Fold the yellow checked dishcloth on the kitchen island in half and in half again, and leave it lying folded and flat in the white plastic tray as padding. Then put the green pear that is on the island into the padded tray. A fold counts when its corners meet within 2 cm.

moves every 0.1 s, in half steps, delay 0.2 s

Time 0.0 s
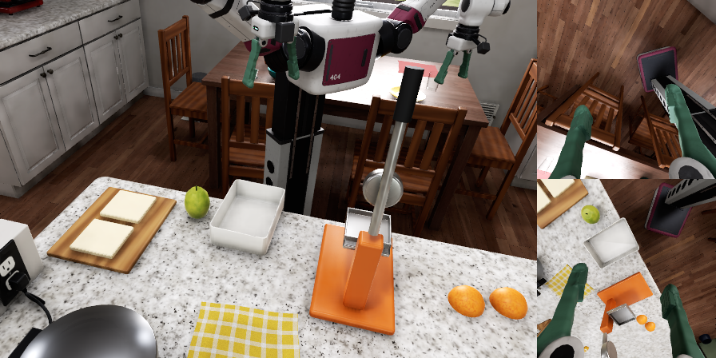C536 R506584455500600500585500553100e463545498 L647611547500600500415500447100e653542605

hold
R500500498
R502500493498500499500
R504502483495500495500
R507502470490502494500
R510502455486502493500
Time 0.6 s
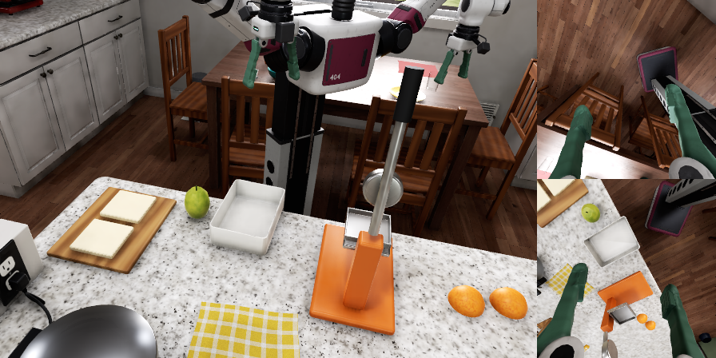C536 R506584454502600498585500553100e463546497 L647611547500600500415500447100e653542605

R511502444483502490500
R513500433478502487500
R512500421472502486500
R509498409468502487500e496522476
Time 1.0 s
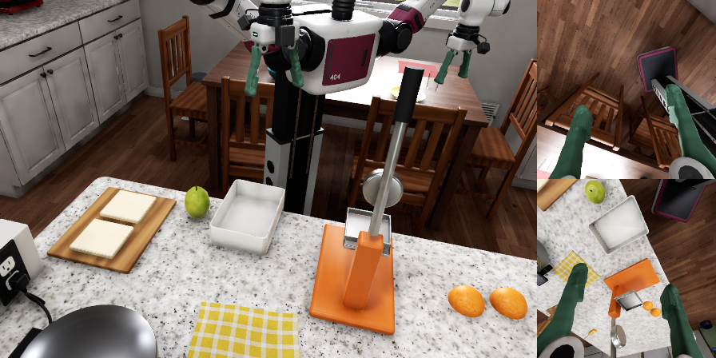C536 R508585442509599486586500552100e464547495 L647612547500600500415500447100e654542605

R508496397466500486500e500518484
R505492390461500485500e499522478
R499486385456500488500e496528474
R492482381453500491500e496534476
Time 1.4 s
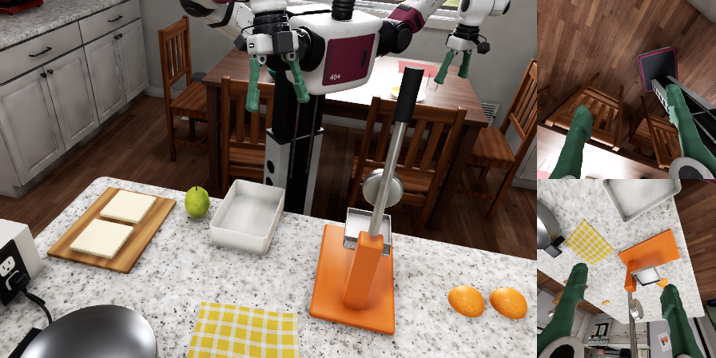C536 R509584421519591462586503551100e463552490 L647611547500600500415500447100e654542605

R483480379449498492500e494536475
R476478380446496497500e495544479
R469476386443494503500e493546481
R465478397440492508500e491546480
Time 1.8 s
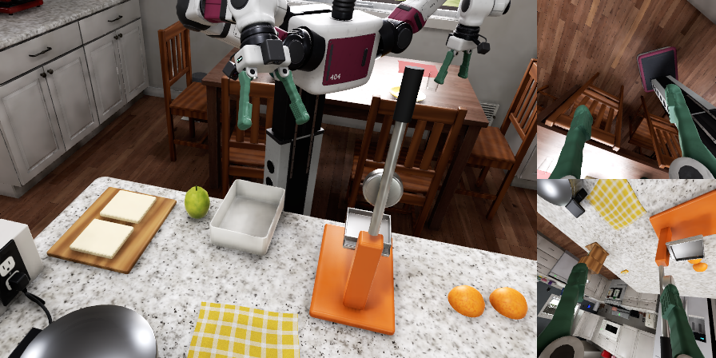C536 R505581395524570433586517549100e462559484 L647612547500600500415500447100e654542605

R462482410440488514500e490552484
R460488427441486520500e487554487
R462496443443482528500
R468512462447478535500
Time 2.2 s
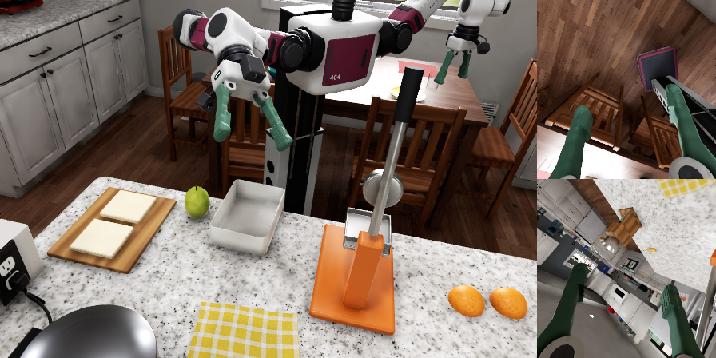C536 R497577376526539412578545543100e460569481 L647611547500600500415500447100e653542605

R475530483452474540500
R486552503458468547500
R497574521465462552500
R505592540472460554500
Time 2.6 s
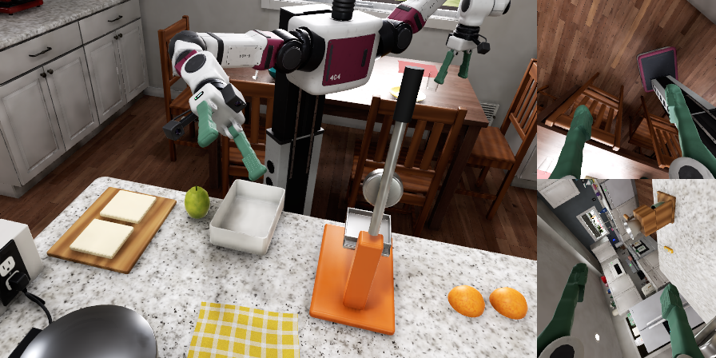C536 R492584372536516408550579534100e456582482 L647611547500600500415500447100e654542605

R513606554479456557500e485554522 Le500498500
R522614565487454557500
R526614568495454555500
R532600566496456552500
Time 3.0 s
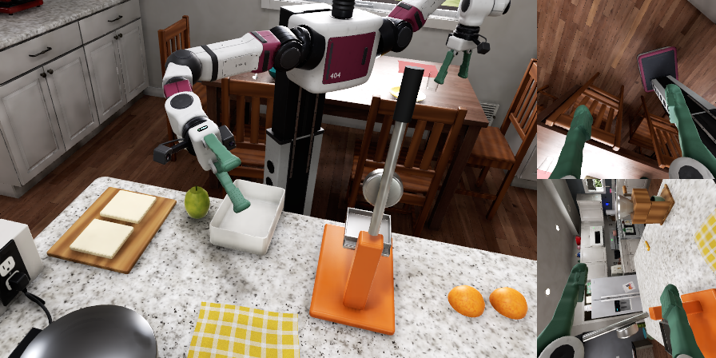C536 R494607383557522421502596528100e453593487 L647612547500600500415500447100e654542605

R533590560498458550500
R532574550498462550500
R529558534495468548500
R525544521493472547500
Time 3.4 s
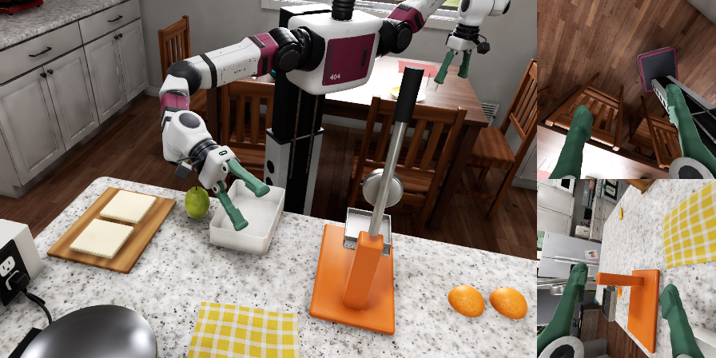C536 R501627395566544439458589519100e452599488 L647611547500600500415500447100e654542605

R517536510492478545500
R508528500490482544500
R500524492488486544500
R492520485487490542500
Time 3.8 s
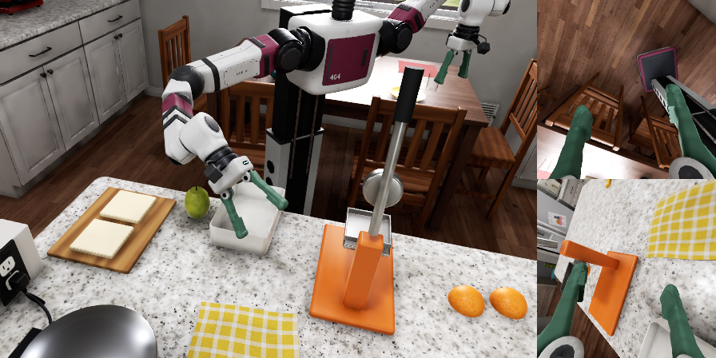C536 R505635398558561446429570503100e455601484 L647611547500600500415500447100e654542605

R487516480489494540500
R480510478488496538500
R476506475488500538500
R473502474488502536500
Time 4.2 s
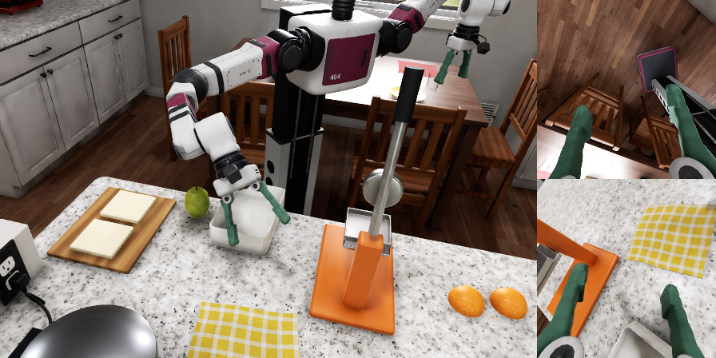C536 R503639394540571443411545494100e458601480 L647611547500600500415500447100e653542605

R471498474489502531500
R471494474488504528500
R471490474490506525500
R474490475491506523500
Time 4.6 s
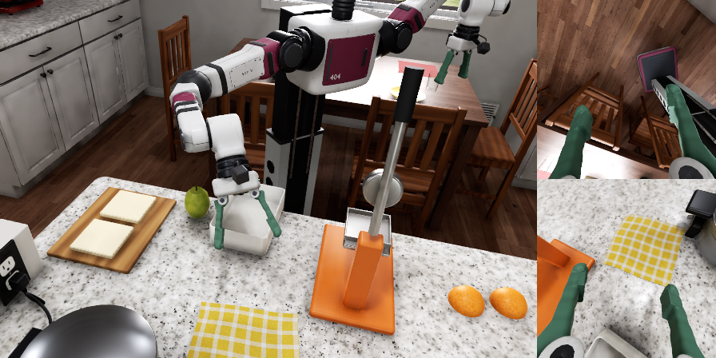C536 R496639388521574436403522493100e460600477 L647611547500600500415500447100e653542605

R476490479490506519500
R479488482492504516500
R482488486493504514500
R485490489494504510500
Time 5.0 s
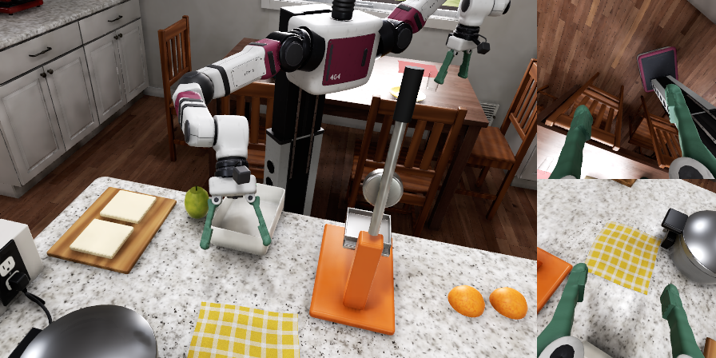C536 R491637383508571430400506495100e462600476 L647611547500600500415500447100e654542605

R490494492496504507500
R495496495
hold
hold
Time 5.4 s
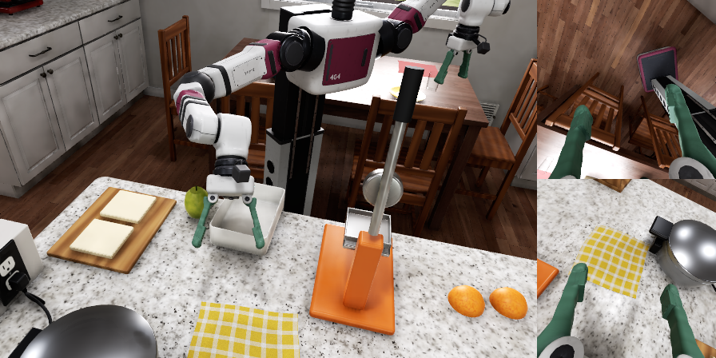C536 R489635381502570428400500498100e462600475 L647611547500600500415500447100e654542605

R511536485502504501460
R523572468504506501500
R531588460506508501500
R532590462508508500500
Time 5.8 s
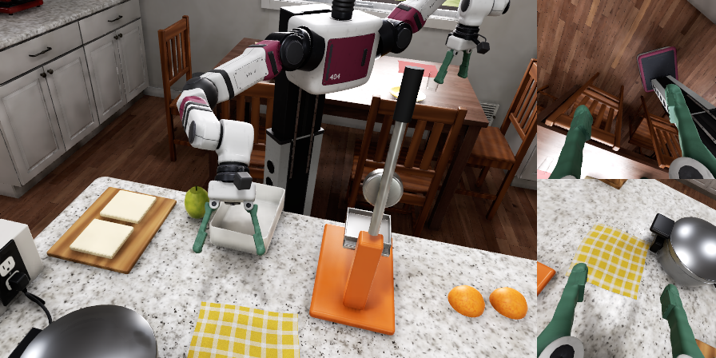C536 R491643378500571429400500500100e467607472 L647611547500600500415500447100e654542605

R532590463506508501500
R529584466506508501500
R523568474504506501500
R512550483
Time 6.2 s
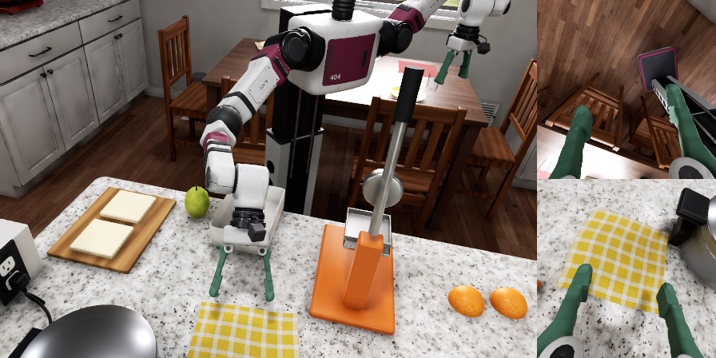C536 R497662370496575434400500506081e484617464 L647611547500600500415500447100e654542605

R506538490500502500500
R501528498
R502518510502502500500
R504510526504504499500
